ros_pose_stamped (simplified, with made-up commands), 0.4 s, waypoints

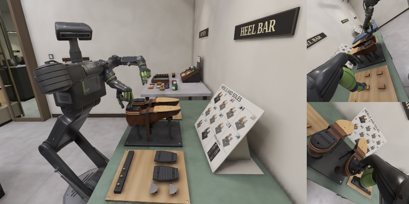R 374 -106 1004, 6 -18 -98, 97 23 2, 10, tips 15 34 124, 23 57 124, 6 61 126, -10 40 66, -21 39 60. L 313 318 1032, 19 -29 -94, -51 79 -34, 67, tips 15 -6 124, 24 -88 126, 7 -87 126, -10 -41 66, -22 -39 59. Base. Camera 771 -802 1285, -31 89 -32, 95 32 -4
right_pose: {position: {x: 0.3744, y: -0.1060, z: 1.0037}, orientation: {x: 0.620, y: 0.779, z: -0.051, w: 0.078}}
right_gripper: {position: 0.0102}
right_thumb: {thumb_x: 0.0148, thumb_y: 0.0336, thumb_z: 0.1241}
right_index: {index_x: 0.0230, index_y: 0.0569, index_z: 0.1242}
right_middle: {middle_x: 0.0059, middle_y: 0.0608, middle_z: 0.1256}
right_ring: {ring_x: -0.0098, ring_y: 0.0404, ring_z: 0.0663}
right_little: {little_x: -0.0213, little_y: 0.0394, little_z: 0.0595}
left_pose: {position: {x: 0.3132, y: 0.3177, z: 1.0321}, orientation: {x: -0.281, y: 0.944, z: -0.166, w: 0.050}}
left_gripper: {position: 0.0665}
left_thumb: {thumb_x: 0.0151, thumb_y: -0.0060, thumb_z: 0.1243}
left_index: {index_x: 0.0237, index_y: -0.0876, index_z: 0.1257}
left_middle: {middle_x: 0.0069, middle_y: -0.0874, middle_z: 0.1257}
left_ring: {ring_x: -0.0097, ring_y: -0.0407, ring_z: 0.0658}
left_little: {little_x: -0.0217, little_y: -0.0394, little_z: 0.0591}
base: {forward: 0.0000, left: 0.0000, turn_left: 0.000}

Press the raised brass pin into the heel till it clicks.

right_pose: {position: {x: 0.3720, y: -0.1081, z: 0.9981}, orientation: {x: 0.618, y: 0.780, z: -0.061, w: 0.075}}
right_gripper: {position: 0.0151}
right_thumb: {thumb_x: 0.0148, thumb_y: 0.0330, thumb_z: 0.1246}
right_index: {index_x: 0.0249, index_y: 0.0660, index_z: 0.1274}
right_middle: {middle_x: 0.0059, middle_y: 0.0607, middle_z: 0.1256}
right_ring: {ring_x: -0.0098, ring_y: 0.0404, ring_z: 0.0660}
right_little: {little_x: -0.0211, little_y: 0.0394, little_z: 0.0590}
left_pose: {position: {x: 0.3131, y: 0.3176, z: 1.0322}, orientation: {x: -0.281, y: 0.944, z: -0.166, w: 0.050}}
left_thumb: {thumb_x: 0.0152, thumb_y: -0.0065, thumb_z: 0.1243}
left_index: {index_x: 0.0237, index_y: -0.0878, index_z: 0.1257}
left_middle: {middle_x: 0.0068, middle_y: -0.0876, middle_z: 0.1257}
left_ring: {ring_x: -0.0097, ring_y: -0.0408, ring_z: 0.0656}
left_little: {little_x: -0.0214, little_y: -0.0395, little_z: 0.0585}
base: {forward: -0.0002, left: 0.0001, turn_left: 0.000}
